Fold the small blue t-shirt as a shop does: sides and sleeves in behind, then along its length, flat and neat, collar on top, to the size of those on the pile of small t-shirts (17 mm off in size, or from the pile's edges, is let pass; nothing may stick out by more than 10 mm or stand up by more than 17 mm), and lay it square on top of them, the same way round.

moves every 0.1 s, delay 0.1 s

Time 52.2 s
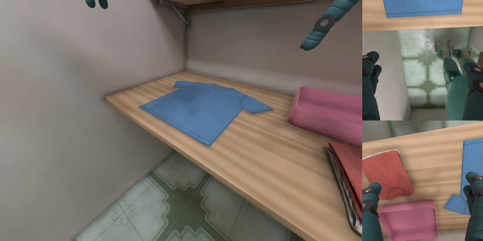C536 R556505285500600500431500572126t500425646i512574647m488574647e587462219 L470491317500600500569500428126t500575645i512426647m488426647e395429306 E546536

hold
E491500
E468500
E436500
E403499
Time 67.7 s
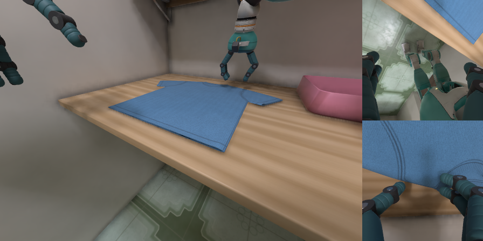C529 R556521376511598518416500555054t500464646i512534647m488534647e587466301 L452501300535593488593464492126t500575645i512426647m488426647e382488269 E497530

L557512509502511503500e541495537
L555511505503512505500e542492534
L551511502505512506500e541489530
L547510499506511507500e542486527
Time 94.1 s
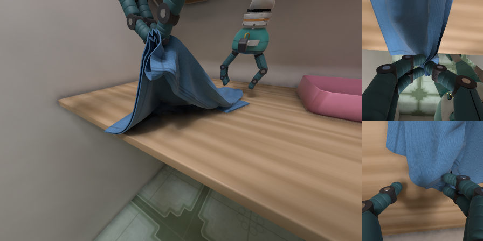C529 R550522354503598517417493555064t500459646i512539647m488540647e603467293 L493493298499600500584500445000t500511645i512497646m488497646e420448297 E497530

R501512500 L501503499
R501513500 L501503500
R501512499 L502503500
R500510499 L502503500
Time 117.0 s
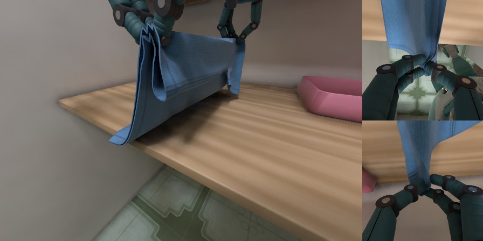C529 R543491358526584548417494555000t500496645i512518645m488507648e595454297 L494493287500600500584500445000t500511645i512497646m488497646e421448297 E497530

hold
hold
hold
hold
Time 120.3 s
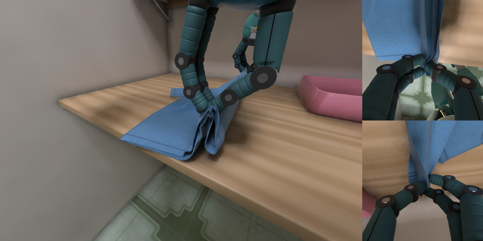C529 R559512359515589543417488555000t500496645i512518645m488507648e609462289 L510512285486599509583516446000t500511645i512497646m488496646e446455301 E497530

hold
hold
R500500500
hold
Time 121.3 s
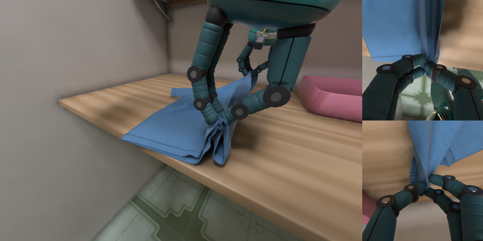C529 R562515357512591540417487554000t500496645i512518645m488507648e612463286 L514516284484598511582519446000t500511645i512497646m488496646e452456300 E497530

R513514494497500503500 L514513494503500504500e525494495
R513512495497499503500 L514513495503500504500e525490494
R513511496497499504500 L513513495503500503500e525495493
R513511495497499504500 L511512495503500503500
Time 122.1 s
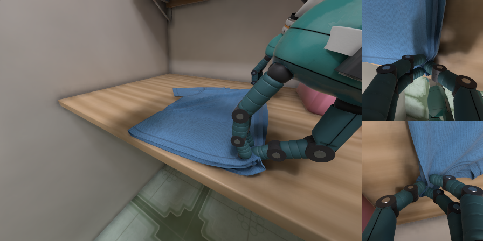C529 R573525352502595533418483554000t500496645i512518645m488507648e621465277 L525526279472594518579533448000t500511645i512497646m488496646e474456294 E497530

R508505496e505496494 L507504495501500501500
R507504497499500501500 L506503496501500501500
R506503497498499501500 L505503496501501501500
R506503497 L505503497
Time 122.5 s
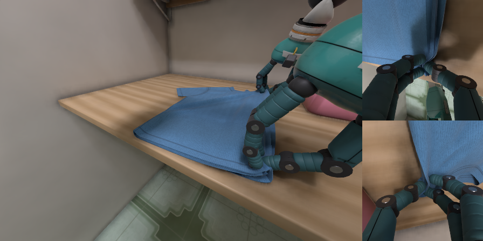C529 R576527350500595531418482554000t500496645i512518645m488507648e623464275 L528528278470593520578536449000t500511645i512497646m488496646e477457293 E497530

R505502498 L504502497500500501500
R504501498 L503501497
R503500499499500500500
hold
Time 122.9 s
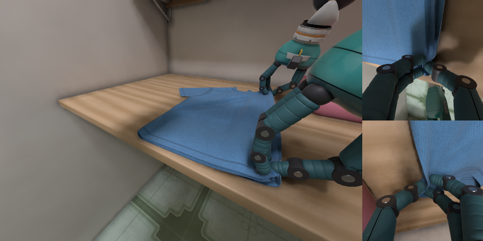C529 R578528349499596530418483554000t500496645i512518645m488507648e624464273 L529529276469593520578537449000t500511645i512497646m488496646e480458291 E497530

hold
hold
Rt500497499
hold
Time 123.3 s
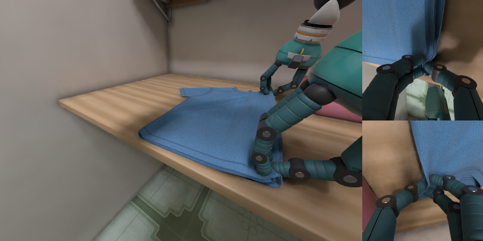C529 R578528349499596529418483554000t500496645i512518645m488507648e624464274 L529529276469593520578537449000t500511645i512497646m488496646e480457291 E497530

R500500500t500497499
Rt500497499
Rt500497499
Rt500497499
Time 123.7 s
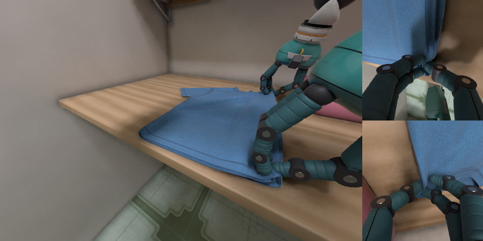C529 R578528349499596529418483554003t500490644i512518645m488502647e624464274 L529529276469593520578537449000t500511645i512497646m488496646e480458291 E497530

Rt500496500
Rt500495501
Rt500494501
Rt500494501
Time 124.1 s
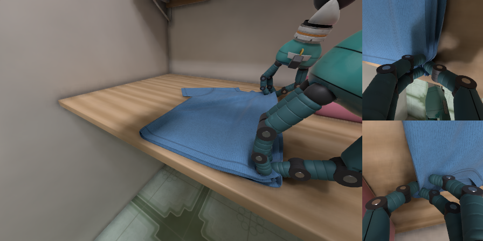C529 R578528349499596529418483554007t500485645i512517645m488499645e624464274 L529529276469593520578537449000t500511645i512497646m488496646e480458291 E497530

Rt500495500
Rt500495500
Rt500494500
Rt500494500
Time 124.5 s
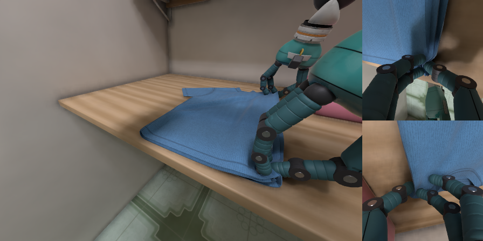C529 R578528349499596529418483554012t500478645i512517645m488496644e624464274 L529529276469593520578537449000t500511645i512497646m488496646e480458291 E497530

Rt500494500
Rt500494500 Lt500495497
Lt500515501
hold
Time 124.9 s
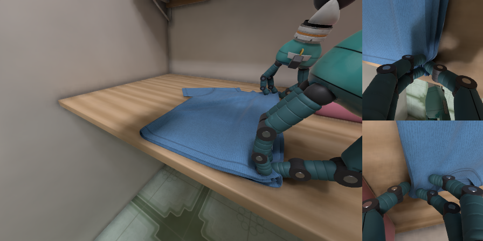C529 R578528349499596529418483554019t500471645i512517645m488496644e624464274 L529529276469593520578537449000t500513645i512499645m488498645e480458291 E497530

Lt500515500
Lt500510500
hold
hold
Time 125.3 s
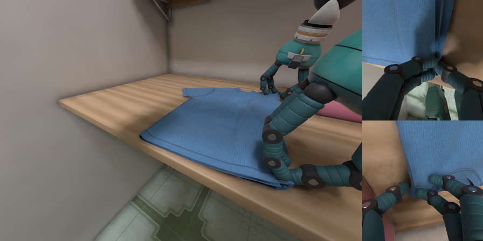C529 R578528349499596529418483554020t500469645i512517645m488496644e624464274 L529529276469593520578537449000t500527644i512514637m488513637e480457291 E497530

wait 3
R501499499 L502501498
R502498499499500498500 L503500497
R502497499498500497500 L504498497500500499500
R501496499498500497500 L504495498499500498500
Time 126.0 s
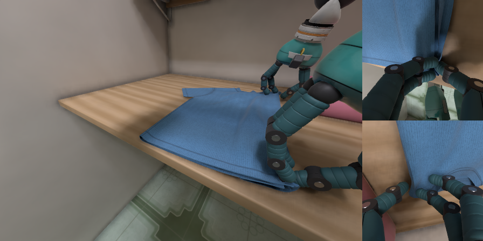C529 R579528349501596528417485554020t500469645i512517645m488496644e624463274 L530528275469593520578537449000t500529645i512514637m488513637e481457291 E497530

R500495498498500497500 L503493499498500497500
R500494499498500497500 L501492500498500497500
R499492500498500497500 L500491500497500496500
R499491500498500497500 L500489500497500495500
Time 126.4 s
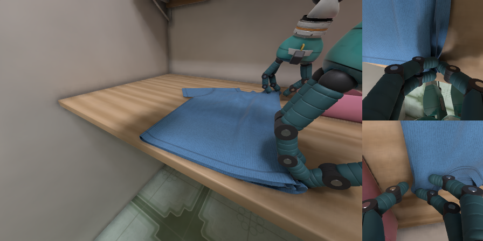C529 R579525348505597525417490555020t500469645i512517645m488496644e622462276 L531525275473595517579532448001t500532645i512514637m488514636e478456292 E497530

R498491501498500497500 L499488501497500495500
R498491501498500497500 L498487501497500496500
R498491501 L498488501497500496500
R498492501499500499500 L499490502498500497500
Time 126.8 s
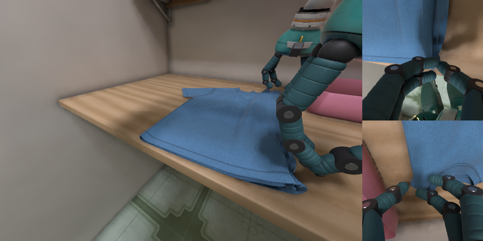C529 R578522348509597522417495555020t500469645i512517645m488496644e621462278 L531521275480597513581524447001t500532645i512514637m488514636e474454294 E497530

R499496500
hold
L500500500
hold
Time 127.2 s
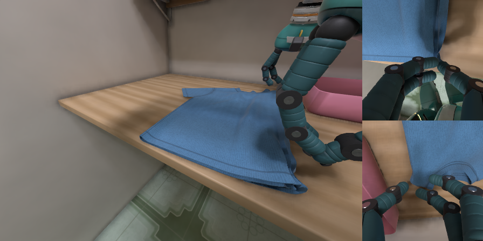C529 R578520349510597522416496555020t500469645i512517645m488496644e620461278 L531518276482598512582521446001t500532645i512514637m488514636e472454295 E497530

R499500500t500505501i500507502m500516503 L499500500t500490500i500482507m500482507
R494501503t500499500i500512502m500529503 L495500502499500499500t500499500i500460510m500460510
R489501506t500499500 L490500504499500498500
R485501507m500521501 L485500507499500498500
R482501508499500500500m500513500 L484501508498500498500i500485501m500485501
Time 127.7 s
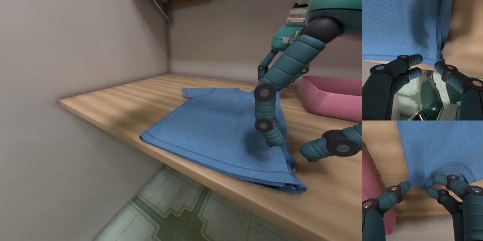C529 R575520350510597522416496555035t500470646i512526647m488517647e618462280 L529518276484598511582520446027t500529645i512485646m488485645e468454296 E497530

R480500510499500501500 L482501509498500497500t500501500
R479499511 L480501511498500497500
R478499510 L480500512498500497500
R478500510499500501500 L479500512498500498500
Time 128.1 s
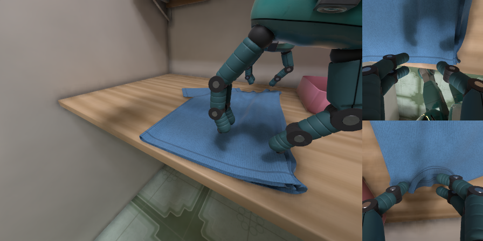C529 R567520354509597521417496555043t500469645i512529647m488529647e612464286 L521518280488599508583515446043t500531645i512471647m488471646e457455299 E497530

R478500511 L479501513498500498500
R478500511499500501500e481500513 L480501513498500497500
R479502510e482500512 L479502512498500497500
R478503510500500501500 L479504511499500498500
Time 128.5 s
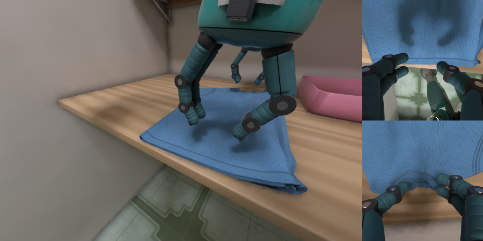C529 R557520359508598519417496555043t500469645i512529647m488530647e604465292 L512519286492600505583510445044t500531645i512470647m488470646e444456301 E497530

R478505509499500501500 L480506510499500498500
R478504510499500502500 L481507511498500498500
R480505510 L483507510498500498500
R483505510 L485506509499500498500
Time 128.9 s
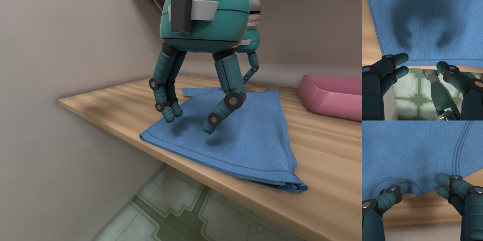C529 R548521363506598518417495555043t500469645i512529647m488530647e595466298 L503521291495600503583505445044t500531645i512470647m488470646e432458301 E497530

R486504508500500501500 L488506508499500498500
R489503506 L490507506
R494502504 L494505504
hold
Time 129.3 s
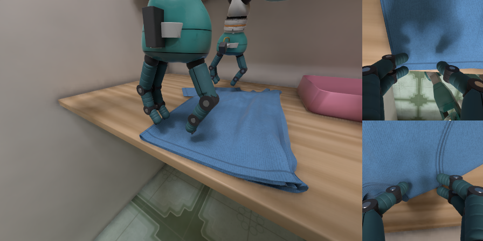C529 R541523367505598517417494555043t500469645i512529647m488530647e588468301 L497524294498600501583502445044t500531645i512470647m488470646e424461299 E497530

hold
R500500500
hold
R501503500 L500503499
R502506500499500500500 L500506499
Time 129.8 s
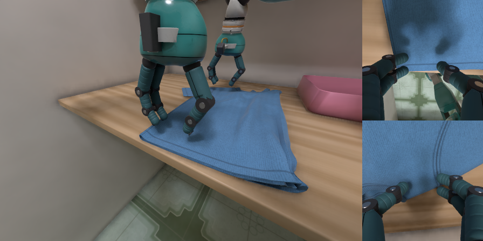C529 R541523367505598518417494555043t500469645i512529647m488530647e587468301 L497524295498600501583502445044t500531645i512470647m488470646e424461299 E497530

R501508500498500501500 L500508500
R500509501498499501500 L500509500
R499510501498499501500 L500510500
R499510500498500500500 L500509500
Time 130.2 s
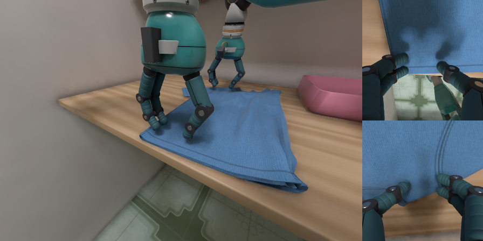C529 R541526367504599515417494555043t500469645i512529647m488530647e587469301 L497527295498600501583503445044t500531645i512470647m488470646e424463299 E497530

R499508500498500500500 L499507501
R500507501498500500500 L499506501
L499504500
R500503500
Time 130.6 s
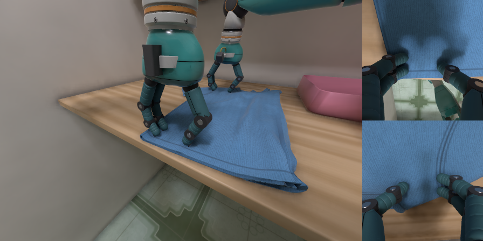C529 R541530367503599512417496555043t500469645i512529647m488530647e585471301 L497530295498600501583502445044t500531645i512470647m488470646e424465299 E497530

Ri500501500
hold
Rt500504500i500496500m500496500 Lt500497500i500505500m500504500
Ri500495500m500495500 Lt500496500m500505500
Rt500504500i500495500m500495500 Li500505500
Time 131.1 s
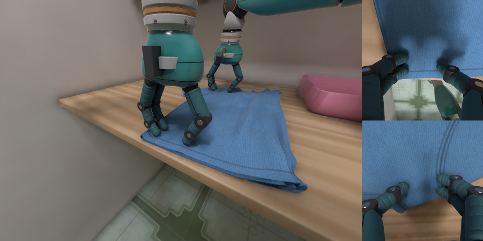C529 R541530367503599512417496555041t500470645i512528647m488529647e585471301 L497530295498600501583502445042t500530645i512472647m488471646e424465299 E497530

Rt500504500i500495500m500495500 Lt500496500i500505500m500505500
Rt500504500i500495500m500495500 Lt500496500i500505500m500505500
Rt500504500i500495500m500495500 Lt500496500i500505500
Rt500504500i500495500m500495500 Lt500496500i500505500m500504500
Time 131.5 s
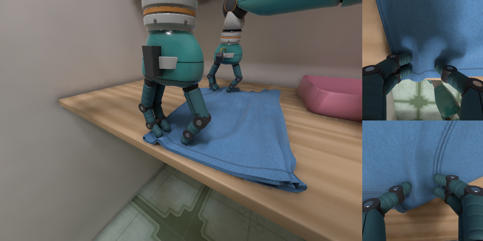C529 R541530367503599512417496555030t500475645i512522647m488522647e585471301 L497530295498600501583502445031t500526645i512478647m488478646e424465299 E497530

Rt500504500i500495500m500495500 Lt500496500i500505500m500504500
Rt500504500i500495500m500495500 Lt500496500i500505500m500504500
Rt500504500i500495500m500495500 Lt500496500i500505500m500504500
Rt500504500i500495500m500495500 Lt500496500i500505500m500504500
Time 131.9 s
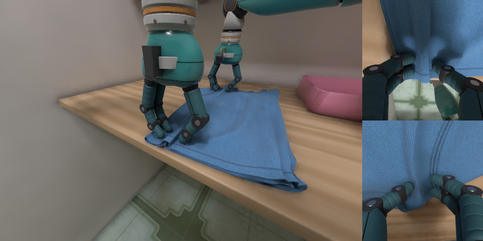C529 R541530367503599512417496555021t500479645i512518646m488516647e585471301 L497530295498600501583502445023t500522645i512483647m488482646e424465299 E497530

Rt500504500i500495500m500495500 Li500505500m500504500
Rt500504500i500495500m500495500 Lt500496500i500505500m500504500
Rt500504500i500495500m500495500 Li500505500m500504500
Rt500504500i500495500m500495500 Lt500497501i500505500m500504500
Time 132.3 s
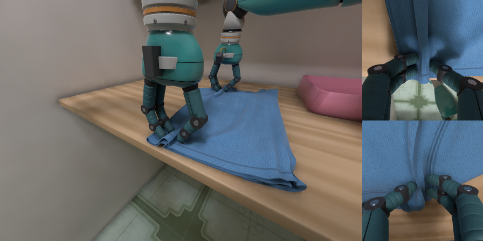C529 R541530367503599512417496555013t500483645i512513646m488512647e585471301 L497530295498600501583502445015t500519645i512487647m488486646e424465299 E497530

Rt500504500i500496500m500495500 Lt500497501i500505500m500504500
Rt500504500i500496500m500494499 Lt500496500i500505500m500504500
Rt500504500i500496500m500494499 Lt500495500i500505500m500504500
Rt500505500i500496500m500495500 Lt500495500i500505500m500504500
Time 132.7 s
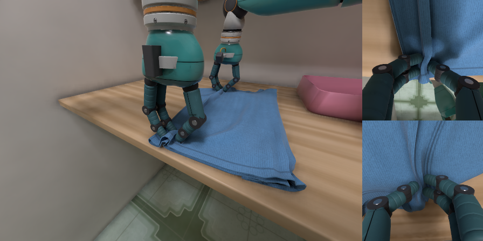C529 R541530367503599512417496555004t500486645i512509646m488506647e585471301 L497530295498600501583502445008t500516645i512492647m488490646e424465299 E497530

Rt500505500i500495500m500495500 Lt500495500i500506500m500504500
Rt500501500i500495500m500495500 Lt500499500i500506500m500505500
Ri500494500 Lm500505500
Ri500493499 Li500502499m500506500
